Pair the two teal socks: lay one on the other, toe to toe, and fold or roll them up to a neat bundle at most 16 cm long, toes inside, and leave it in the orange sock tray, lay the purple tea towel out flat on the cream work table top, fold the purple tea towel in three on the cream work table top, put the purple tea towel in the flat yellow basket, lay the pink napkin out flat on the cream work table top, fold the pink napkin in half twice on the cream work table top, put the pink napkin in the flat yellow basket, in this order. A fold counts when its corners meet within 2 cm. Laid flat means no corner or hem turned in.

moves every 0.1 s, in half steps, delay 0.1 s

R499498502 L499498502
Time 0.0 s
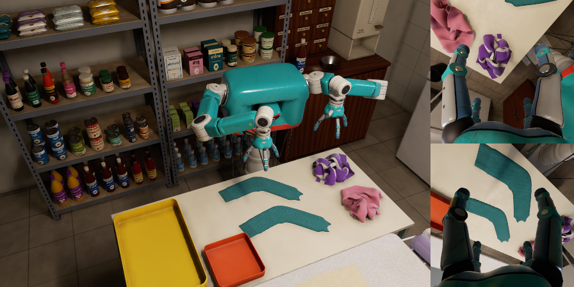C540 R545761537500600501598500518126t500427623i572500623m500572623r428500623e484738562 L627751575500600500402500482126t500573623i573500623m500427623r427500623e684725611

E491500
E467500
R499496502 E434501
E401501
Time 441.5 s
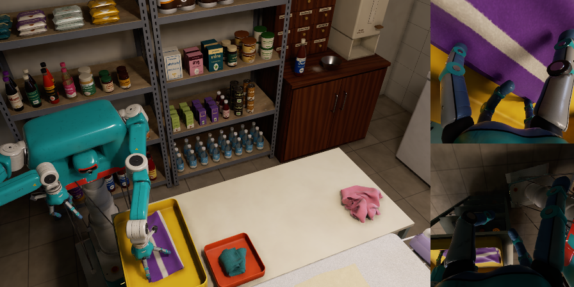C540 R338788491499600500547500588036t500475623i592500612m500524623r404500609e276737453 L423822452499600502596500528068t500596608i576500621m500514598r426500622e413759522

Lt500498501
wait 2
L498492504e510500502
L499484502
L501476503499500502500
L497472507497500501500
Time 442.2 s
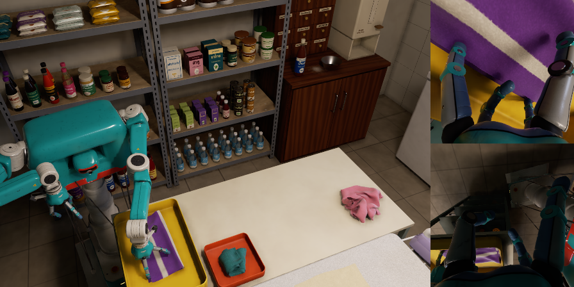C540 R338788491499600500547500588036t500475623i592500612m500524623r404500609e276737453 L423821452499600502596500528066t500594609i577500621m500514598r426500623e414759523

L502472514
L500472513498500499500
L499476511
L499484511
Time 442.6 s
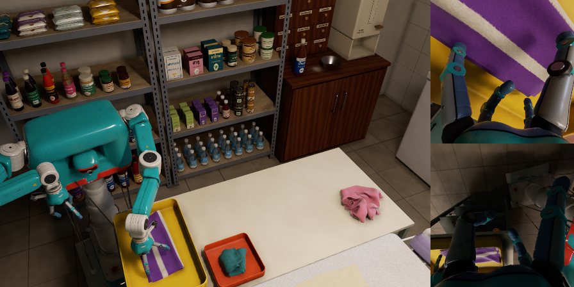C540 R338788491499600500547500588036t500475623i592500612m500524623r404500609e276737453 L423815454500600500596500528066t500594609i577500621m500514598r427500623e429757527

L501490507
hold
hold
hold
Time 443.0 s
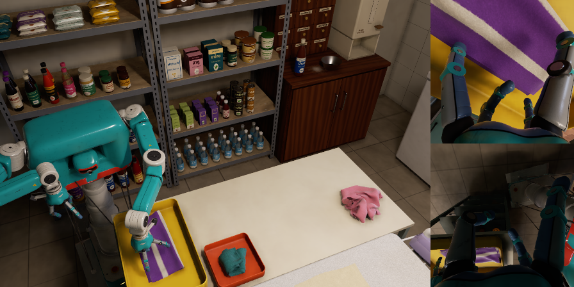C540 R338788491499600500547500588036t500475623i592500612m500524623r404500609e276737453 L424814455499600501596501528066t500594609i577500621m500514598r427500623e431757527

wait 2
L498496499
hold
L497498501
hold
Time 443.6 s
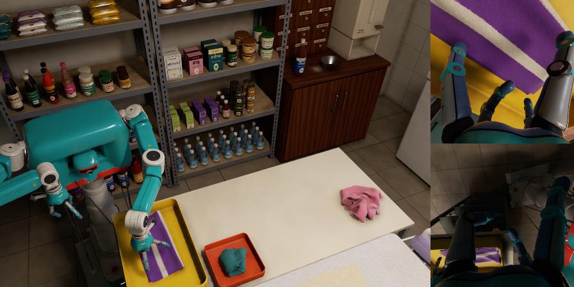C540 R338788491499600500547500588036t500475623i592500612m500524623r404500609e276737453 L423814455499600501596501528066t500594609i577500621m500514598r427500623e430757527

hold
L499484513498506499500t500484510i519500487m500484515r477500486
L499472526498512499500t500467514m500464525
L499462539500518500500
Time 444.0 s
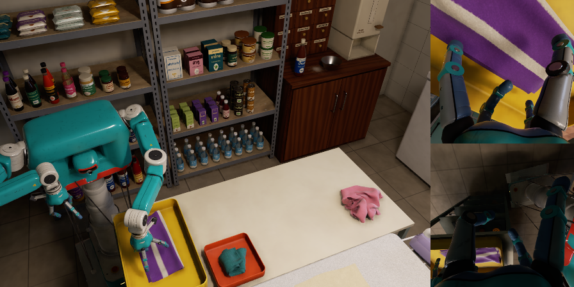C540 R338788491499600500547500588036t500475623i592500612m500524623r404500609e276737453 L423811457500600500597500524064t500578619i590500613m500501612r410500614e435756529

L496456551502524501500t500480504
L492460560500530500500t500490500
L491470566500532500500t500493500
L491478571502534501500t500489500m500499500
